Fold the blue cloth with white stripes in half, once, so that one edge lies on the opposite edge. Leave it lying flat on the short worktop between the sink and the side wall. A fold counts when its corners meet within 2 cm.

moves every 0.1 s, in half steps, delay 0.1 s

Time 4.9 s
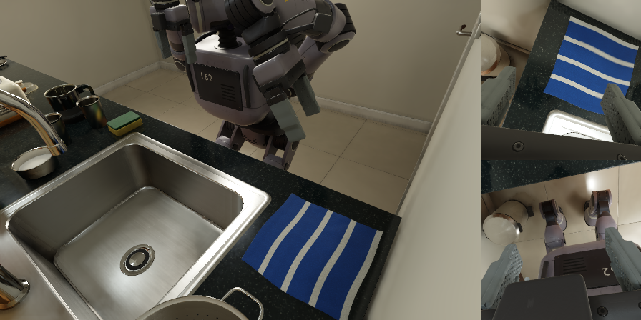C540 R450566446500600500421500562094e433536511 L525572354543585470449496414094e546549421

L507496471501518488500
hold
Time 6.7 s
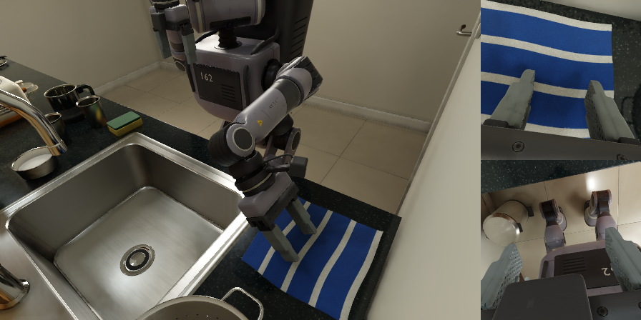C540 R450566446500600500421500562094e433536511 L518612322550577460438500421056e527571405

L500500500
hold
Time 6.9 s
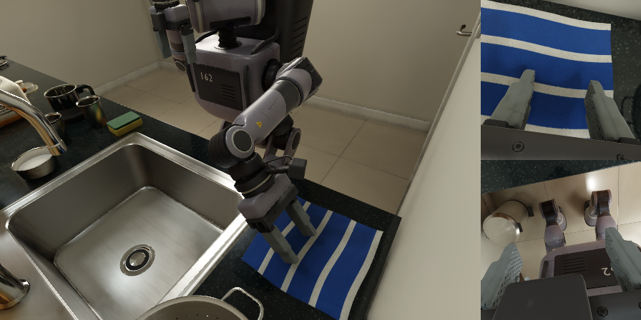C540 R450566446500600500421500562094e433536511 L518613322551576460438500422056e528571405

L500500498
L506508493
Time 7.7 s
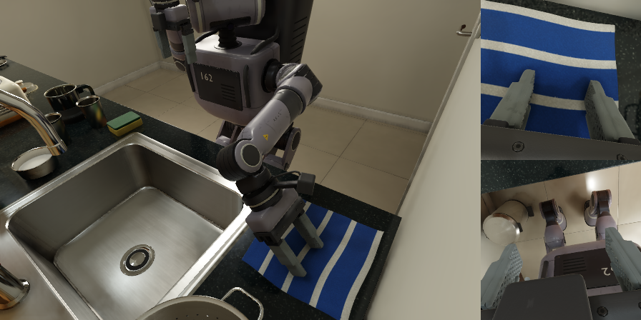C540 R450566447500600500421500562094e433536511 L520618318551576460438500422055e528574404

L516514520
L530514538
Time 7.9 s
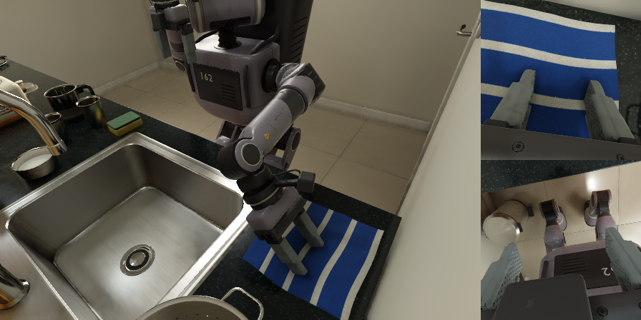C540 R450566446500600500421500562094e433537511 L522618320551576459438500422055e532573404

L538512550
L534512542
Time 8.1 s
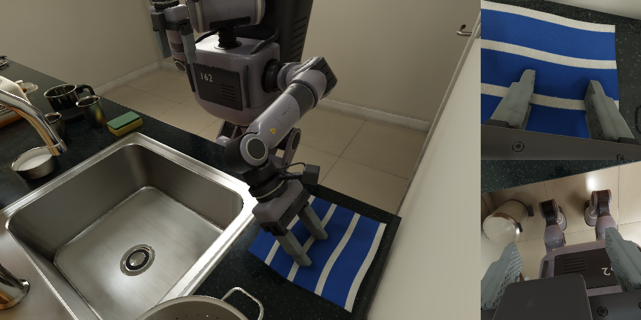C540 R450566447500600500421500562094e433537511 L525618326551576459438500422055e540570406

L522512530
L513504515
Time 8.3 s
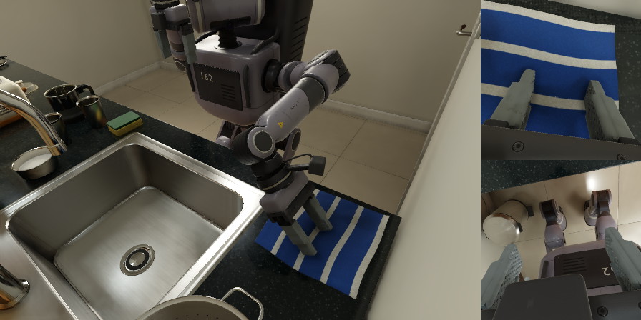C540 R450566446500600500421500562094e433537511 L527618329551576459437500422055e545568407

L505492505
L494480499
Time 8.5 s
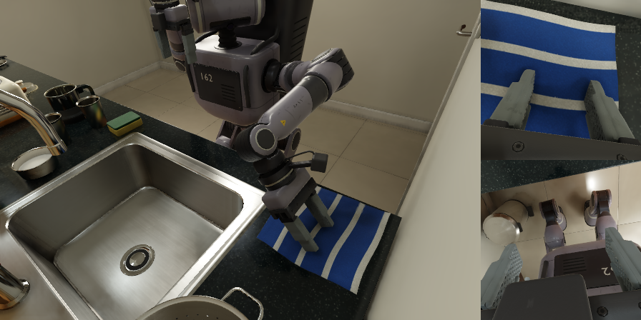C540 R450566446500600500421500562094e433537511 L528618330551577460438500422056e546568407

L481470494
L468478480
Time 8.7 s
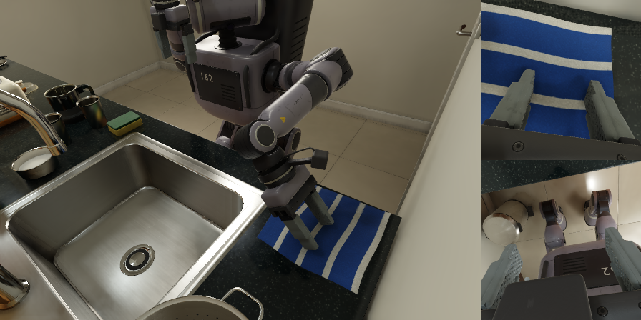C540 R450566446500600500421500562094e433537511 L526614329550577460438500422056e543567407

L460490466
L459494462
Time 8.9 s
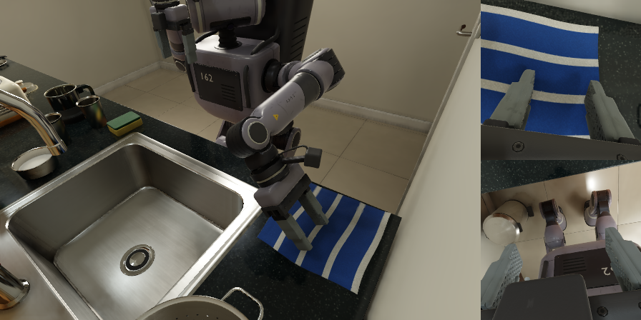C540 R450566446500600500421500562094e433537511 L522613325550577460438500421056e536569406

L464494467e436532486
L480498481
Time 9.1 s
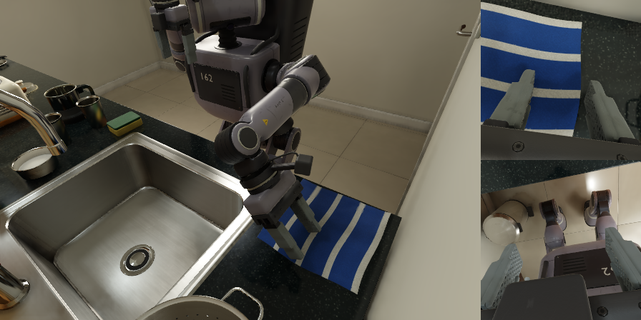C540 R450566446500600500421500561094e433537511 L518612322551577460438500421056e529572404

hold
hold
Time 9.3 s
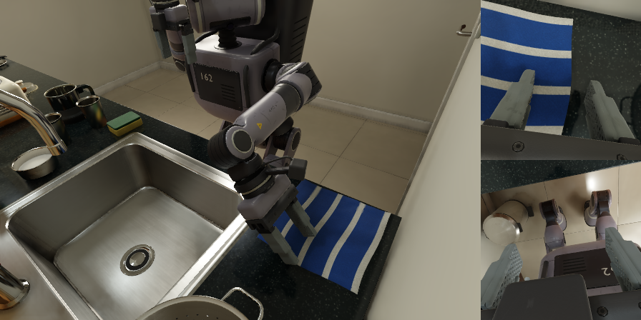C540 R450566446500600500421500562094e433536511 L517612321551577460438500421056e527573404

L498498500
hold
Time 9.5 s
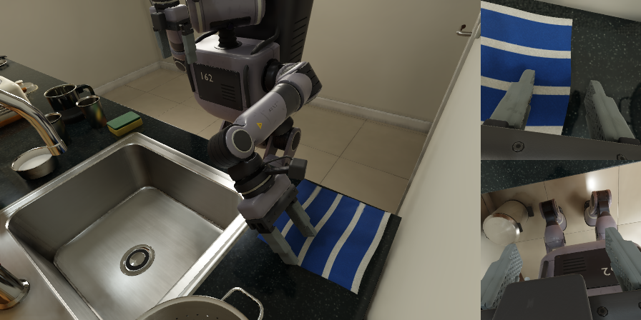C540 R450566446500600500421500562094e433536511 L517612321551577460438500422056e527573404

hold
L502504492500500500465
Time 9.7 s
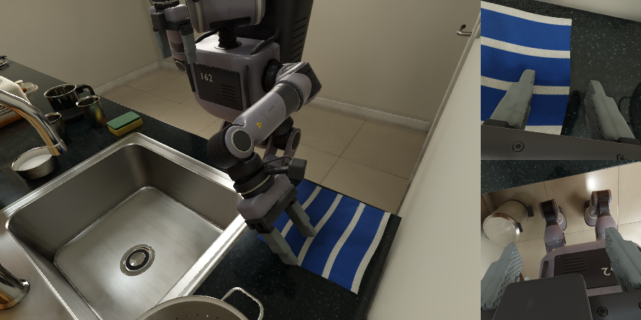C540 R450566446500600500421500562094e433537511 L517612321550577460438500422056e527573404

L505510485500502500500
L507514485
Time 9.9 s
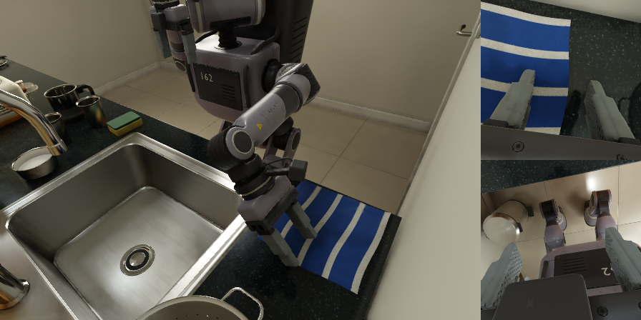C540 R450566446500600500421500562094e433537511 L518613319550577460437500422056e526574404

L511514488
L508514492
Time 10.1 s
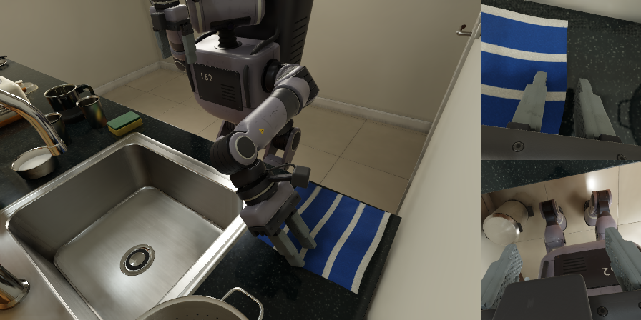C540 R450566446500600500421500562094e433537511 L519614318550577460437500422021e526576403

L506514493
L503514495
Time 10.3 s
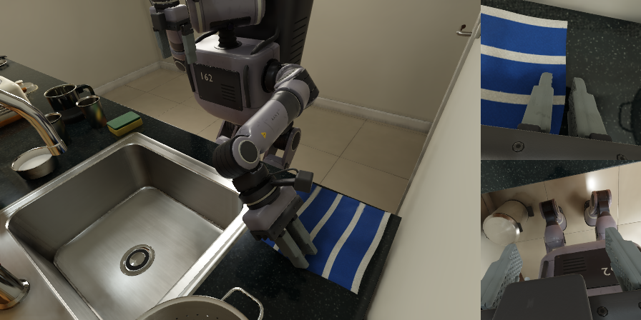C540 R450566446500600500421500562094e433537511 L519616317550577460437500422021e526577403

L500514498
L500514500
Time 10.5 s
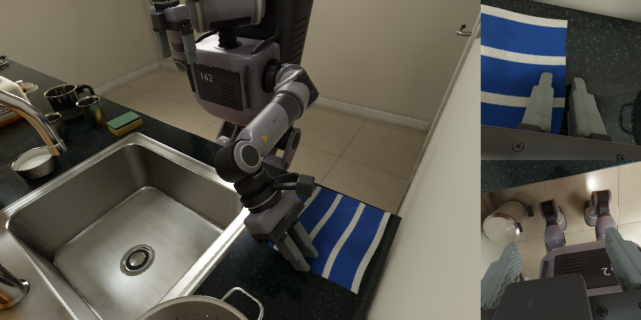C540 R450566446500600500421500562094e433537511 L520618317550577460437500422021e526577403

L502516498
hold
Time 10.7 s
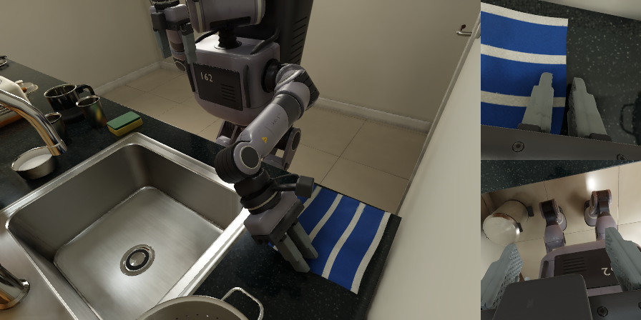C540 R450566447500600500421500562094e433536511 L520618317550576459437499422021e526577403

L502516498502500500492
hold
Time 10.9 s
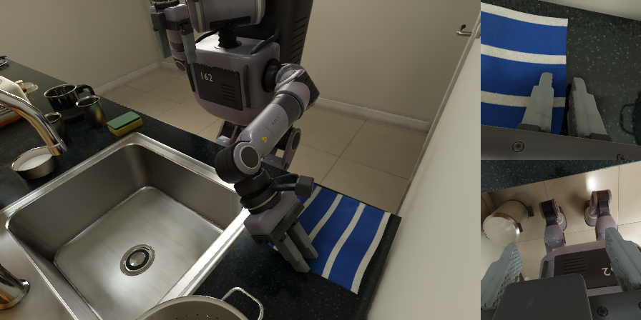C540 R450566447500600500421500562094e433536511 L520618317550576459437500422021e526577403

hold
hold
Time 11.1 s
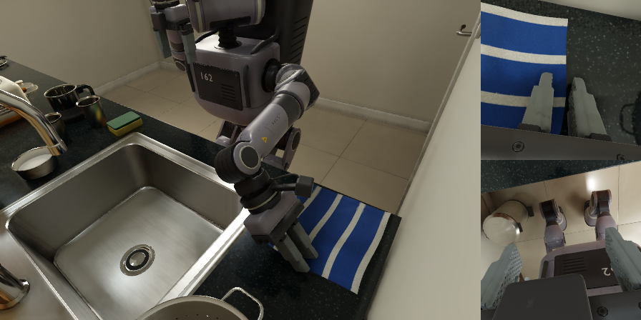C540 R450566447500600500421500562094e433536511 L520618317550576459437500422021e526577403

hold
L498516498502500500497
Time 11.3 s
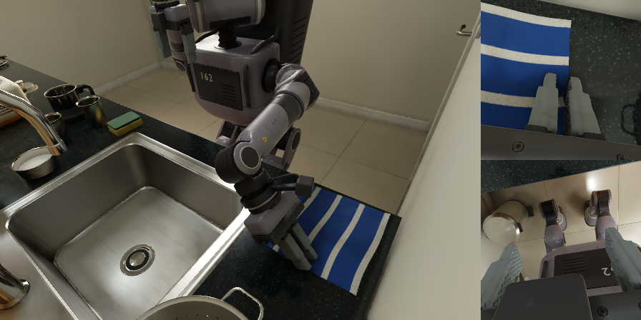C540 R450566447500600500421500562094e433536511 L520618317550576459437500422013e526577403

hold
hold
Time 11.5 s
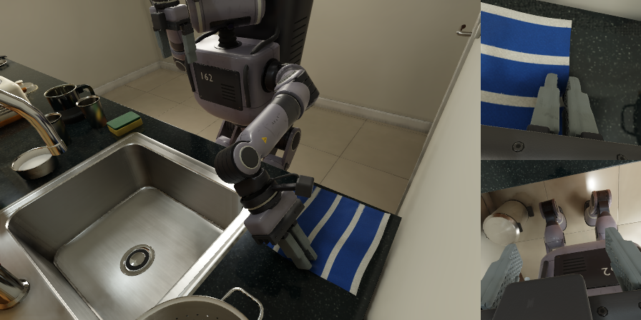C540 R450566447500600500421500562094e433536511 L520618317551576459438500422011e526578403

L499516496502500502496
hold
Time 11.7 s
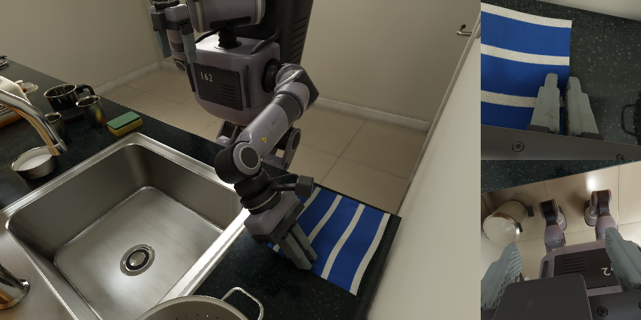C540 R450566447500600500421500562094e433536511 L520618317551576460438500422004e526578403

L498516498502500502495
hold
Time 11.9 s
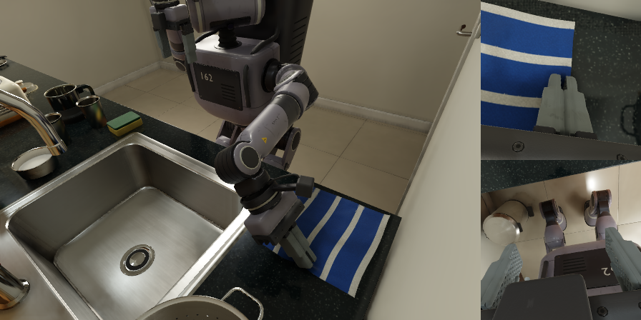C540 R450566447500600500421500562094e433536511 L520618317551576460438500422002e526578403

L498516498502502500500
hold
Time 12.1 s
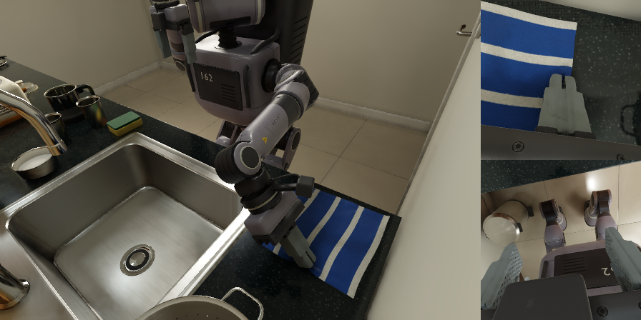C540 R450566447500600500421500562094e433536511 L520618317551576459438500422002e526578403

hold
L500504498485500513500
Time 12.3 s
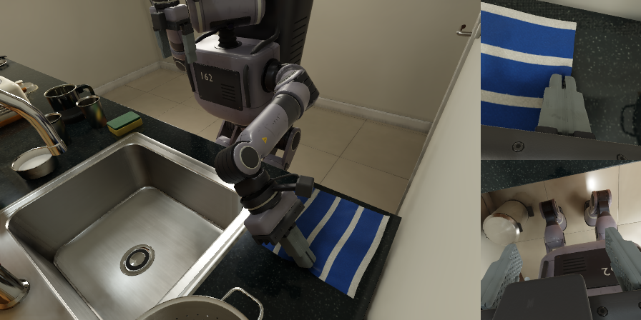C540 R450566447500600500421500562094e433536511 L520618317551576459437500422002e526578403

L502494500468498524500
L507486504463498529500
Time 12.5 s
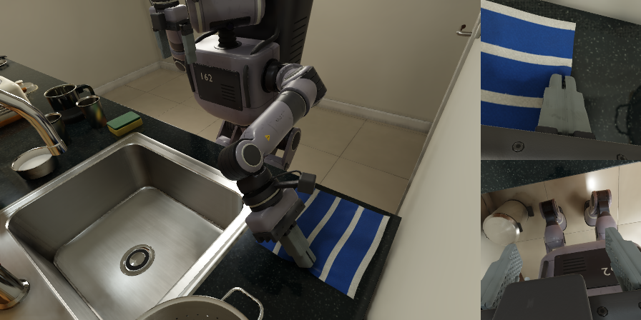C540 R450566446500600500421500562094e433537511 L520617317545575450438485423002e536573404

L507484506460498530500
L506486508458498532500
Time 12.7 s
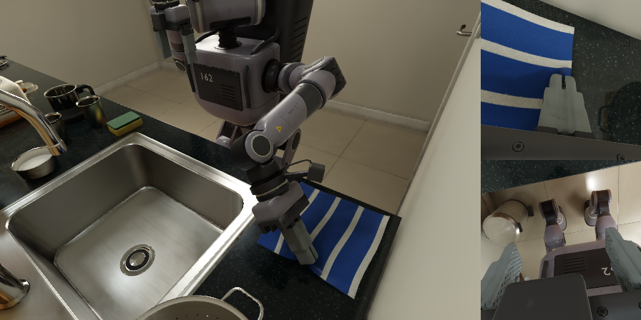C540 R450566446500600500421500562094e433537511 L521616318537571439442467426002e546571406

L506490508458496532500
L506490508460496530500
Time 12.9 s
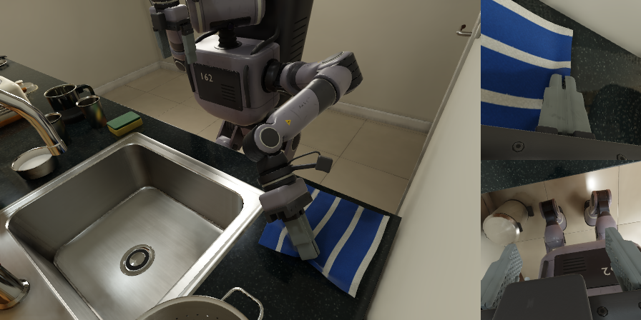C540 R450566446500600500421500562094e433537511 L521615319529564429448448432002e555571409

L508490510460498530500
L510490510463498529500
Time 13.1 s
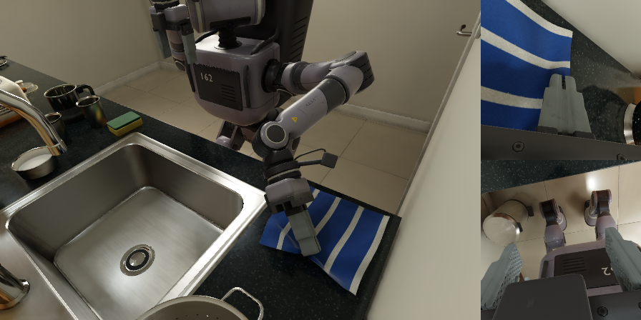C540 R450566446500600500421500562094e433537511 L522614320523555420455433441002e563573411

L510492510468498526500
L510492512470498524500
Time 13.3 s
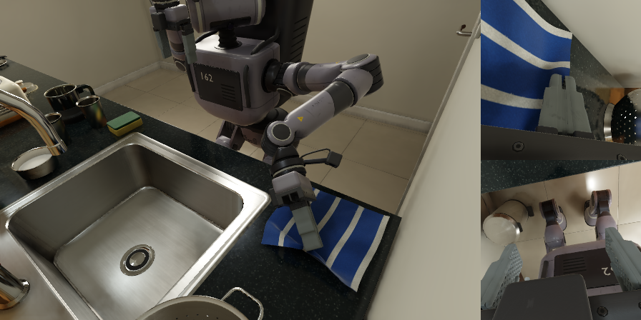C540 R450566446500600500421500562094e433537511 L523613321518547413462422450002e569576413

L513490515470498522500
L516490518476500517500
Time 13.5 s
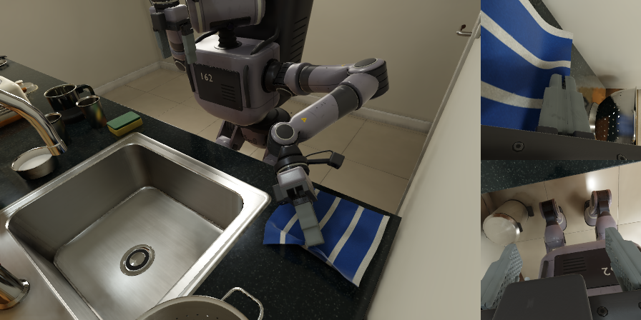C540 R450566446500600500421500562094e433537511 L524611323515538409470414459002e574580414

L518494520483500513500
L523494526488500508500
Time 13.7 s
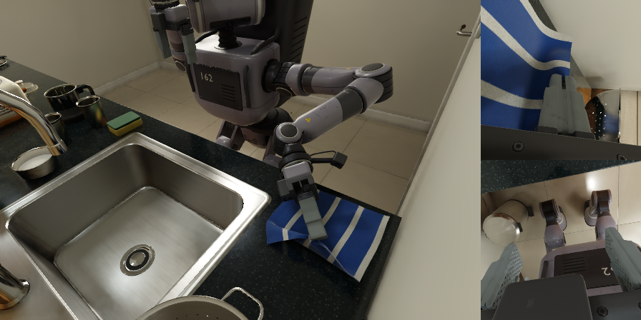C540 R450566446500600500421500562094e433537511 L526611325513532406474410465002e578584416

L526496532
L530500538500498500500
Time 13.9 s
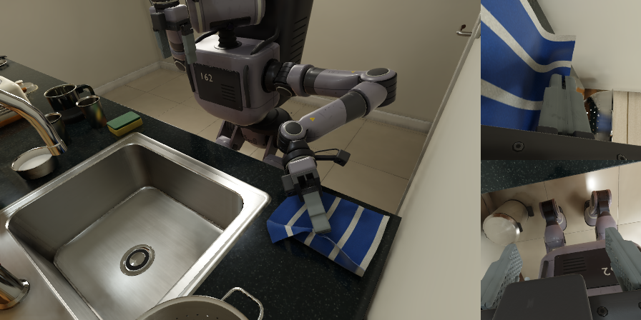C540 R450566446500600500421500562094e433537511 L529610329512530405475409468002e583589419

L537502545504498499500
L543506553510500494500
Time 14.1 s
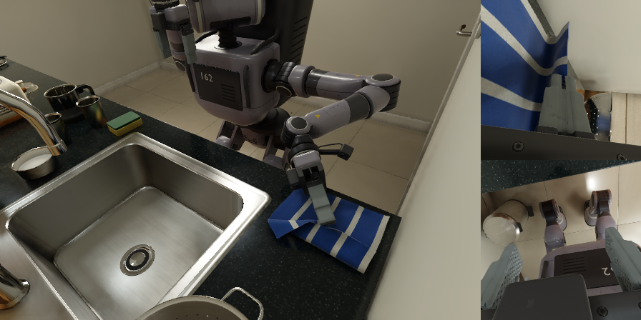C540 R450566446500600500421500562094e433537511 L532610334513531406475409466002e587596422

L547510558518500486500
L543514555522500482500e517558526
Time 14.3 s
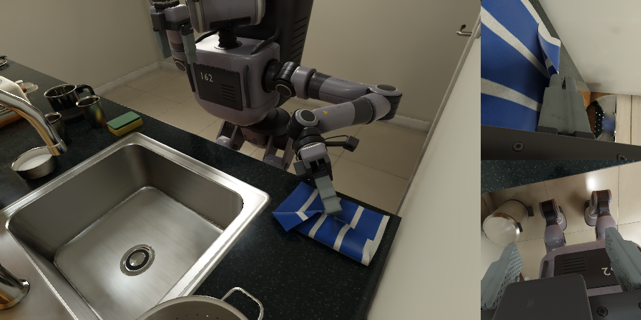C540 R450566446500600500421500562094e433537511 L537611341514536408471413461002e591606426

L538514548525498481500e509532516
L532514540525498481500e506514510
